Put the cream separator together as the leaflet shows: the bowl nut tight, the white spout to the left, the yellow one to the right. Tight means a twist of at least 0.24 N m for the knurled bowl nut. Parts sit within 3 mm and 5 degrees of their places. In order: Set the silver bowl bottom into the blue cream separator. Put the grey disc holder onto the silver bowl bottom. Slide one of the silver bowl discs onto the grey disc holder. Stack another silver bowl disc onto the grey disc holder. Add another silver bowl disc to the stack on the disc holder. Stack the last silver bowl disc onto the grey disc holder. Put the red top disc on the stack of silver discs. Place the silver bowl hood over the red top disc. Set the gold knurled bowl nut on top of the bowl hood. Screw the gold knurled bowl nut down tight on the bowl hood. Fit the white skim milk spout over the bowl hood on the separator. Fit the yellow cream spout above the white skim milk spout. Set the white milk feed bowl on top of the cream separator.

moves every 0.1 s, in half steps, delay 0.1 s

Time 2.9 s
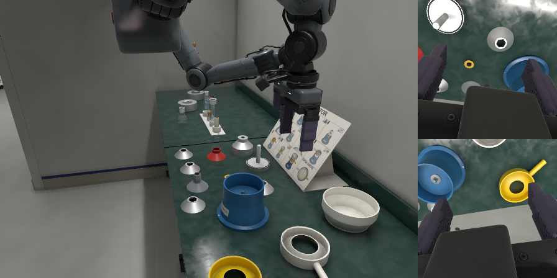C525 R551579407499600501521501402094e504479359 L567597506500600501520501402094e491569545

hold
L499498504
L498494509501500498500
L496488517502500493500
L492484527501500489500
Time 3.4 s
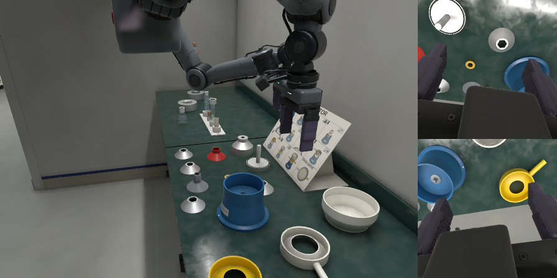C525 R551579407499600501521501402094e504479359 L567596507501600502520501402094e491569546

L489476538503500487500
L487468547504500484500
L489464552504500484500
L489466552504500484500
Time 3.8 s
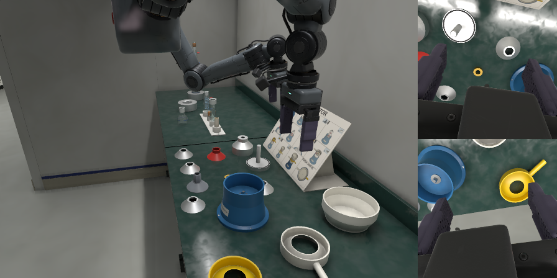C525 R551580407499600501521501402094e504479359 L564589518514599504520501402094e487572557

L490470548502500485500
L491472544502500485500
L493476539503500489500
L495482530504500491500
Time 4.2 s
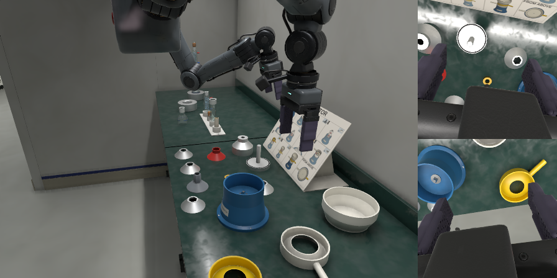C525 R551580407499600501521501402094e504479359 L562583527524597506520501402094e483574565

L495486522502500493500
L496490516501500496500
hold
L500498502
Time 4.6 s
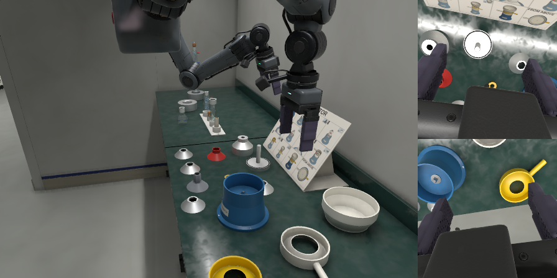C525 R551580407499600501521501402094e504479359 L561580532528596507520501402094e481574570

hold
hold
L500500502
L502498508500498498500
L503496518501496496500
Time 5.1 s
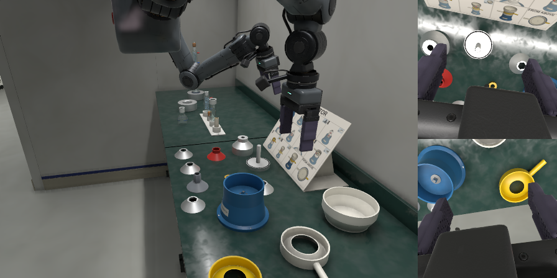C525 R551579407499600501521501402094e505479359 L562580532529595507521501402094e481574570

L505492536503494495500
L510490553504494493500
L513486567504490491500
L516484577503488489500
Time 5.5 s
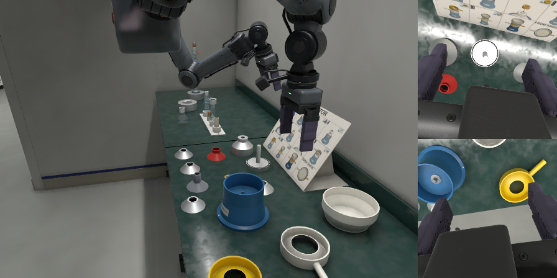C525 R551579407499600501521501402094e504479359 L563578541533594511525502403094e480574574

L517482582505488486500
L515482581505488488500
L517484580505486488500
L519484580505486488500
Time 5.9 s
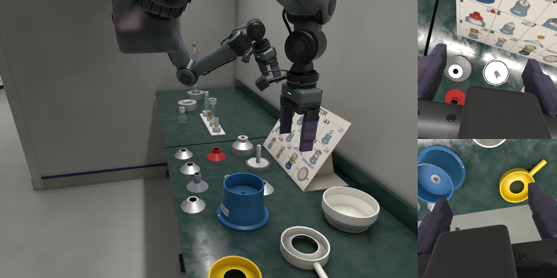C525 R551580407499600501521501402094e504479359 L567574559540590517534502406094e477573582

L517482582505488488500
L516478585505488486500
L517478582505488486500
L517480582507488488500
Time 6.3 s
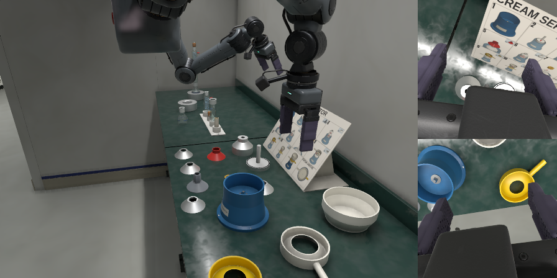C525 R551580407499600501521501402094e504479359 L570570577547585524544501410094e474572588

L515480581507486488500
L515480581505486488500
L515482575503488489500
L513484565503490489500
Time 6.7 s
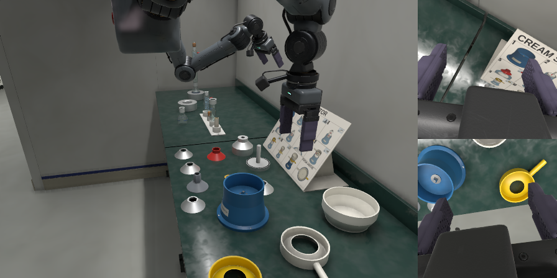C525 R551580407499600501521501402094e504479359 L574565597552579533553500415094e472570592

L508488554504492491500
L507492542504494493500
L505494528503496495500
L503496518
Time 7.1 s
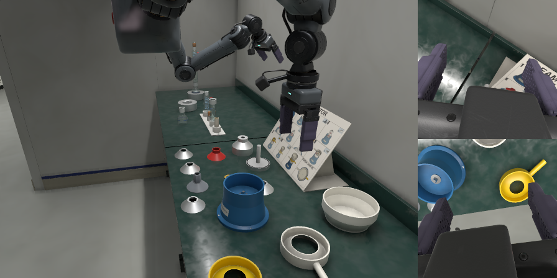C525 R551580407499600501521501402094e504479359 L576563606554576537557499418094e471570593

L502498510500498500500
hold
hold
hold
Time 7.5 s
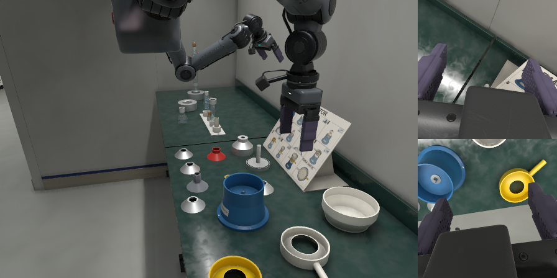C525 R551579407499600501521501402094e504479359 L576563608554575538558499418094e472570593

R500496500 L498496499
R500484500e500484500 L500484500e497482505
R500468500e500466500 L500468500e499464504
R502454500e498458500 L500454500e500456502
R500448500e496456499 L500450500e503456503
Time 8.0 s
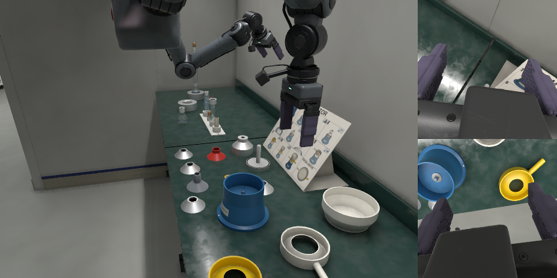C525 R551575407499600501521501402094e504475359 L576559608554575538558499419094e472566594

R500452500e498456500 L500452500e502458501
R500458500e500458500 L500458500e500460500
R500460500e500460500 L500460500e498460500
R500464500e502460500 L500464500e496460499
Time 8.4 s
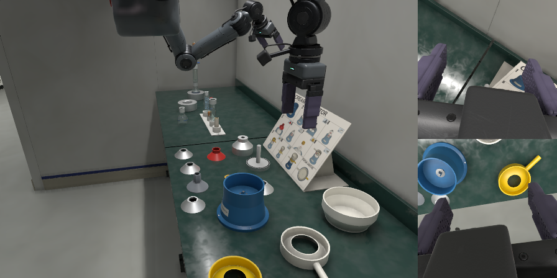C525 R551565407499600501521501402094e504466359 L576548608554575538558499418094e473556594

R500476500e504466501 L500476500e491466498
hold
hold
hold
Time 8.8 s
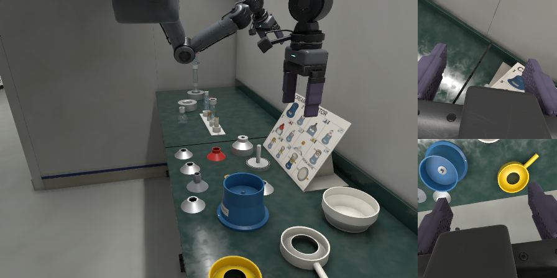C525 R551559407499600501521501402094e505459359 L576543608554575538558499419094e472549594

hold
hold
B500501500
B499508500
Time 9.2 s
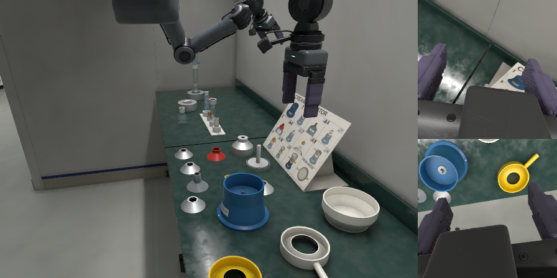C525 R551560407499600501521501402094e504459359 L576543608554575538558499418094e472550594

B497519500
B495531501
B494542501
B493550501
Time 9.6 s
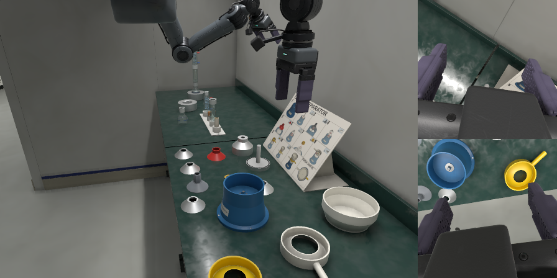C525 R548559416499600501521501402094e502459367 L572543618554575538558499419094e469550601

B492556500
B492560500
B491562501
B491562501
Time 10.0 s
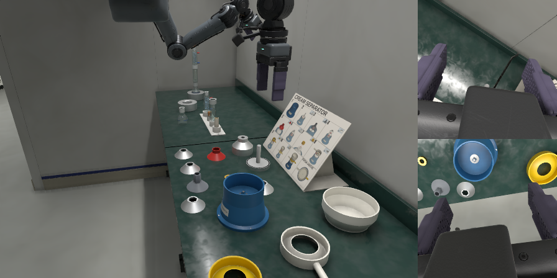C525 R538559444499600501522501402094e491459397 L562543646554575538558499419094e458550631

B492559501
B492554501
B493546501
B495537500
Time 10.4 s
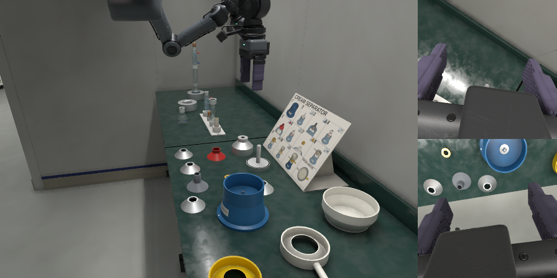C525 R529560468499600501522501402094e483459420 L553543669554575538558499419094e449550654

B497526500
B498515500
hold
hold
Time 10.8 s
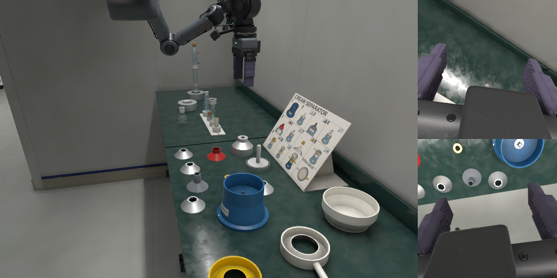C525 R527560475499600501522501402094e481459427 L550543677554575538558499419094e446550661

hold
hold
hold
hold
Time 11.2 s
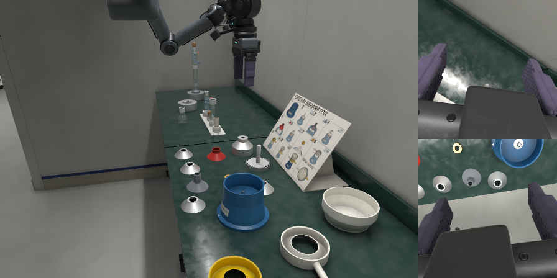C525 R527559475499600501522501402094e481459427 L551543676554575538558499419094e446550661

hold
R501502498500502500500
R507508494501504498500
R514514490503508497500
R517520487505512497500e487536489
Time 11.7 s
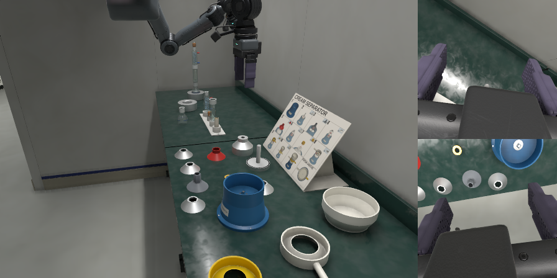C525 R528561474500600502520502402094e480460427 L551543676554575538558499419094e446550661

R520530482505514495500e482552486
R523540484505516495500e482560486
R523548486507518496500e485568491
R522558488507520496500e486576495
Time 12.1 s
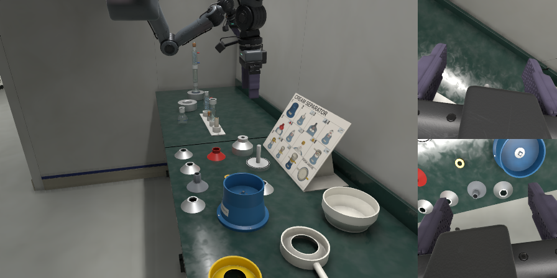C525 R533568470504600506508506400094e477471424 L551543676554575538558499419094e446550661

R522568496505518497500e490584501
R518578508506516500500
R520584522506514500500e505596519
R513594536507512502500e513592528
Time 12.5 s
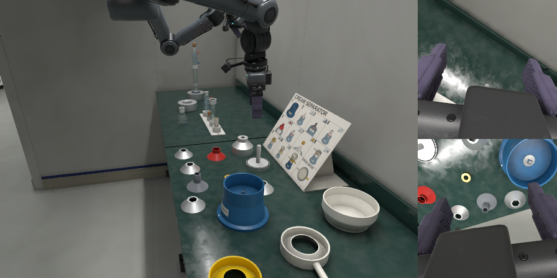C525 R537584470506599511495511401094e475491425 L551543676554575538558499419094e447550661

R513594552505508505500e523594540
R511592567503502505500
R513586581501496504500e536586559
R509580591499492504500
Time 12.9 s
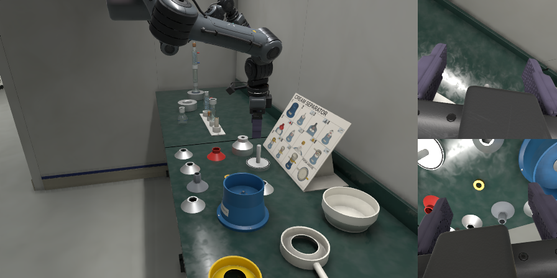C525 R540605483502599515490515402094e479512433 L551543676554575538558499419094e446550661

R513568598497490505500e548566574
R511560600495486503500
R515548599494484501500e552544580
R512538594494482501500
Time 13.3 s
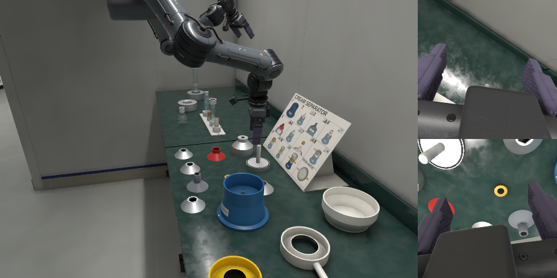C525 R543621508497599511501511401094e493530454 L551543676554575538558499419094e446550661

R514526585491482498500e546524573
R514518577491482496500
R515512566493484496500
R512508555493486498500e530504552
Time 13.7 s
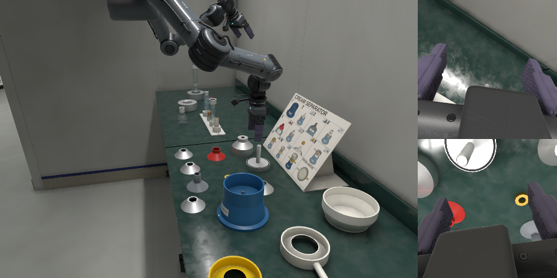C525 R546626524497600506513506401094e500534466 L551543676554575538558499419094e446550661

R509504541493488498500
R509500529495492497500
R504500515498496499500
hold
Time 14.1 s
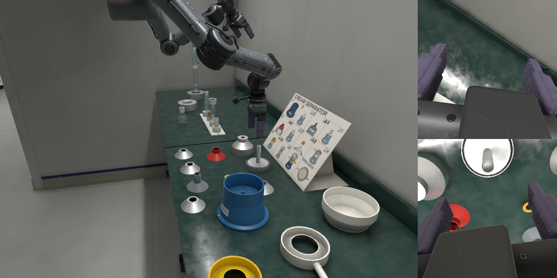C525 R548626532499600501521501402094e505534476 L551543676554575538558499419094e446550661

hold
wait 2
R502506500500500500496
R504512499500500500485
R508520500
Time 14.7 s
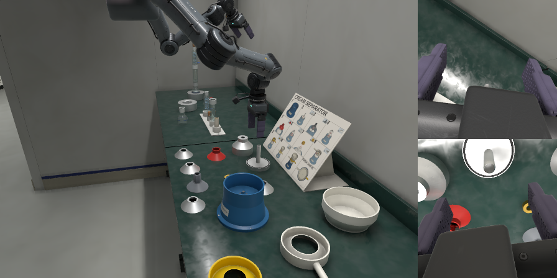C525 R549627532499600501521501402094e505535477 L551543676554575538558499419094e446550661

R512526499500500500468
R514536498
R514544498500500500469
R510548498
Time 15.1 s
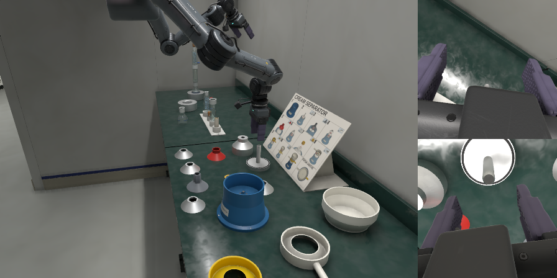C525 R551633532499600501521501402062e506536480 L551543676554575538558499419094e446550661

R508548500501500498494
R504544499
R500536500500500500500
R500530500
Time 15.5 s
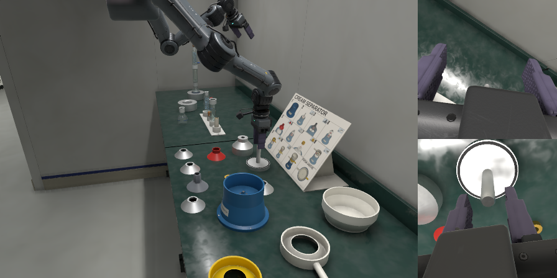C525 R553644532499600501521501402042e505538485 L551543676554575538558499419094e446550661

R500526500
R500520500
R500512500
hold
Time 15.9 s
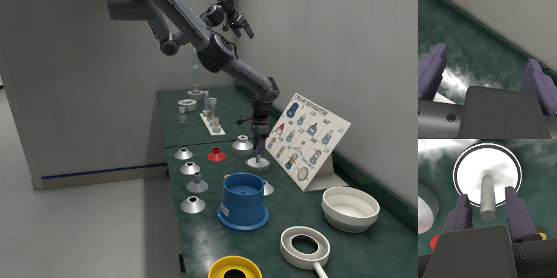C525 R553650532499600501521501402042e505539490 L551543676554575538558499419094e446550661

hold
R500500500
hold
R500500500500500500460
R500500500500500500460
R500500500500500500460
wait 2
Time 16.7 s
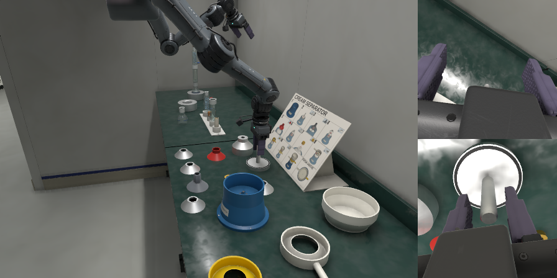C525 R553650532499600501521501402041e505539490 L551543676554575538558499419094e446550661

R500500500500500500465
hold
hold
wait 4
R500492500
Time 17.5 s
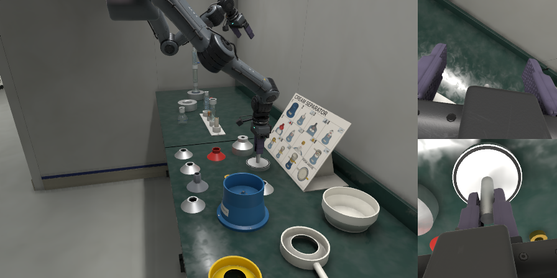C525 R553650532499600501521501402017e505539490 L551543676554575538558499419094e446550661

R500484500
R502468500
R501456498
R499446490e505482462
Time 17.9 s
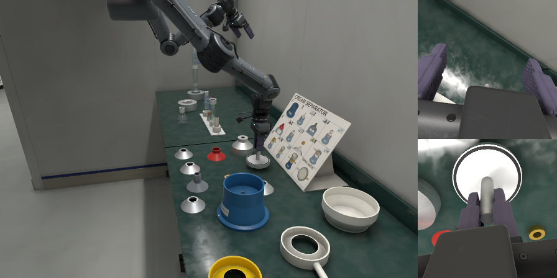C525 R552645532499600501521501402017e505539487 L550543676554575538558499419094e446550661

R495442481
R491450465500498500500
R486460452
R481466443500498500500
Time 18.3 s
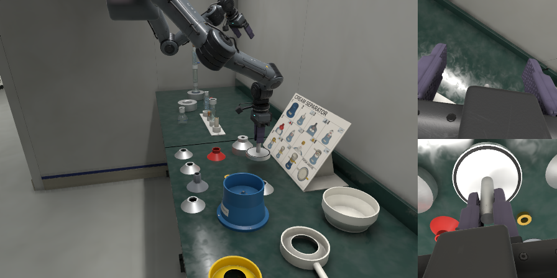C525 R551634526499600501522501402017e505535477 L551543676554575538558499419094e446550661

R483466440500496500500
R482466439
R480466439500498500500
R480468439500498500500
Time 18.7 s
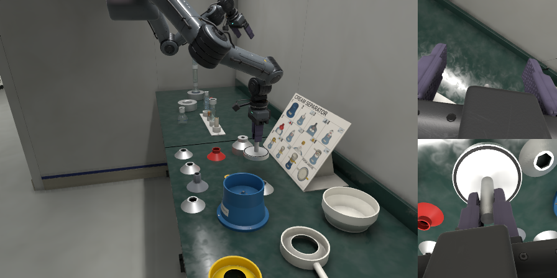C525 R547626512500600501524501403017e500531463 L551543676554575538558499419094e446550661

R481468441
R483466440500498500500
R482468437500496500500
R484470436
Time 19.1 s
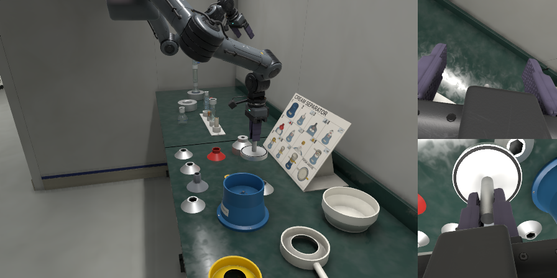C525 R542620499500600501525501403017e495524451 L551543676554575538558499419094e446550661

R484474436498498500500
R482480437
R481484435500498500500
R481490433
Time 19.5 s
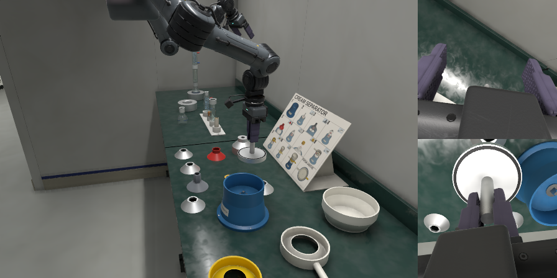C525 R538615485499600501527501404017e489516440 L551543676554575538558499419094e446550661

R481494433500498500500
R481498433500496502500
R483498432
R483498432
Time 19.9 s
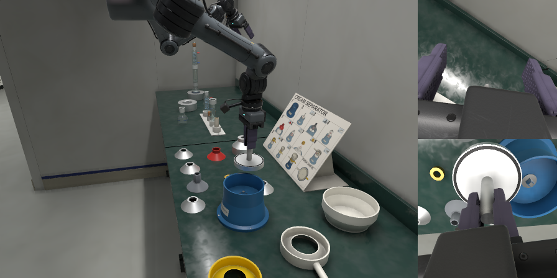C525 R533614470499600502529502404017e483507433 L551543676554575538558499419094e446550661

R480498431498498499500
R481498435
R484498444500498500500
R487498456
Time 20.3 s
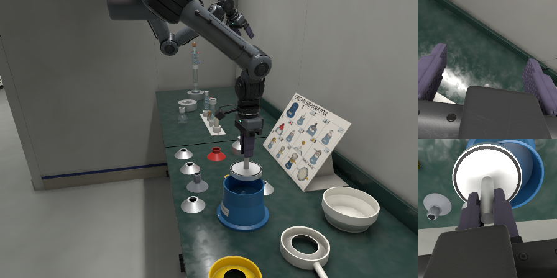C525 R529614455499600501530501405017e478499428 L550543676554575538558499419094e446550661

R487498464
R492498475
R496498483
R498498492500498500500
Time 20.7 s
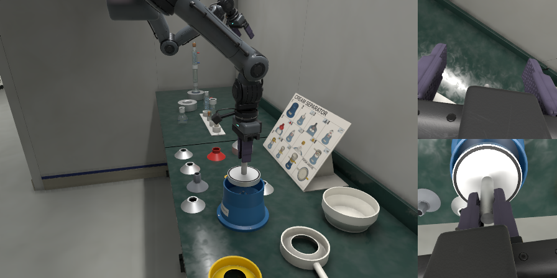C525 R527614448499600501531501405017e476494426 L551543676554575538558499419094e446550661

hold
hold
hold
R502500501
R502504501
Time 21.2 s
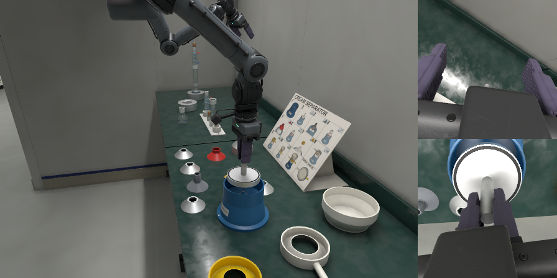C525 R527614448499600501532501405017e476494426 L551543676554575538558499419094e446550661

R502508501
R502512501
R502516501
R502518500
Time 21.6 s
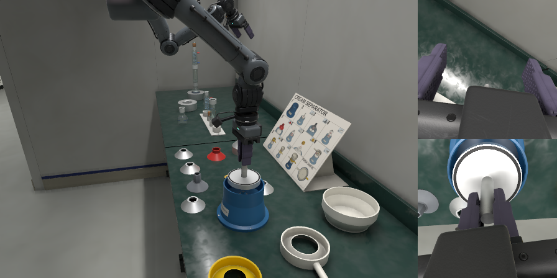C525 R527617448499600501532501405017e476496426 L551543676554575538558499419094e446550661

R500520500
R500520500
R500518500
R502516500
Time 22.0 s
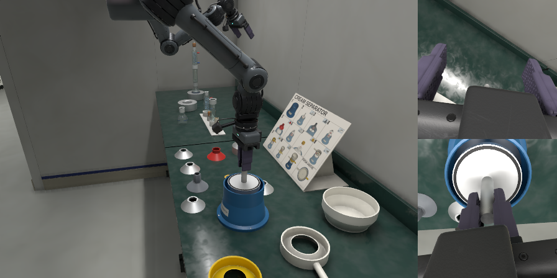C525 R527622448499600501532501405017e477500428 L551543676554575538558499419094e446550661

R502512500
R502510500e507504504
R502506500
R502502500
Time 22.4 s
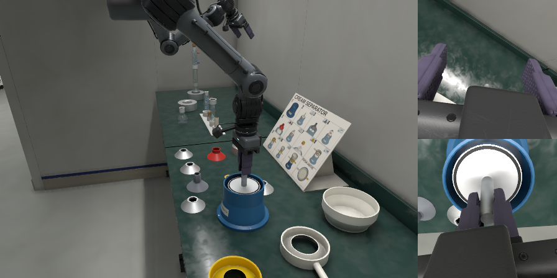C525 R527625448499600501532501405017e478502429 L551543676554575538558499419094e446550661

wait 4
R500498498
hold
R501498498
hold
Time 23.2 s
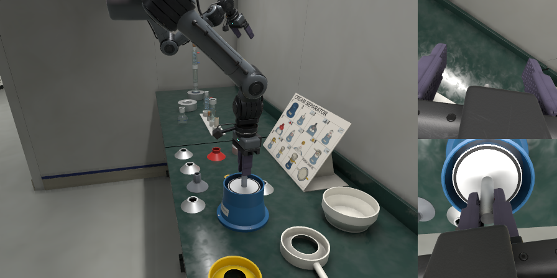C525 R527626448499600501532501405017e478503429 L551543676554575538558499419094e446549661

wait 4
R500498500
R500500500
R498500500
R498500499
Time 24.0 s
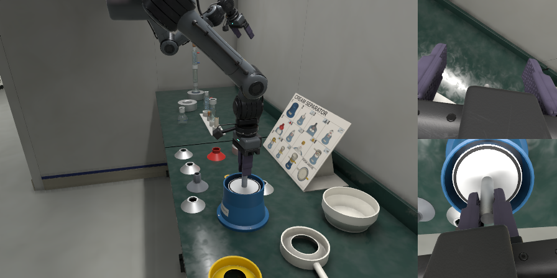C525 R528626448499600501532501405017e478503429 L551543676554575538558499419094e446549661

R500502498
R502502500
R500502502
R500502500
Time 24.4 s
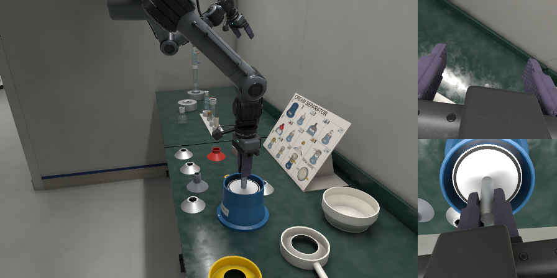C525 R527627448499600501532501405017e478503429 L551543676554575538558499419094e446549661

hold
R502502500
R502502500
R500502500
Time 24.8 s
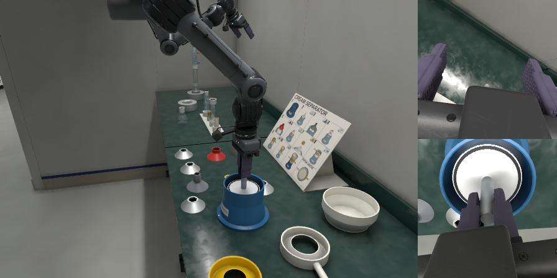C525 R527628448499600501532501405017e478504430 L551543676554575538558499419094e446549661

R500502500
R500502500
R500502500
hold
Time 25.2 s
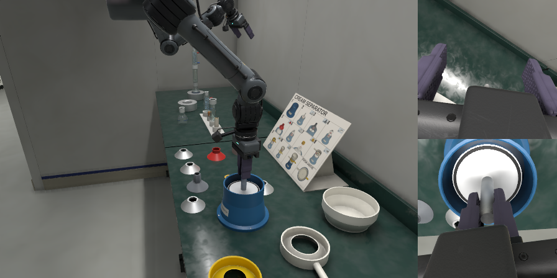C525 R527629448499600501532501405017e478505430 L551543676554575538558499419094e446549661

R500500500
R502502500
R502502500
R500502500
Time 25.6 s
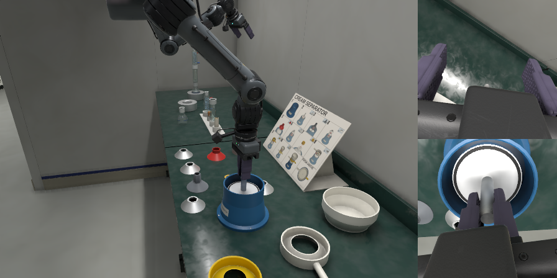C525 R527630448499600501532501405017e478506430 L551543676554575538558499419094e446549661

R500502500
R500502500
hold
R500502500
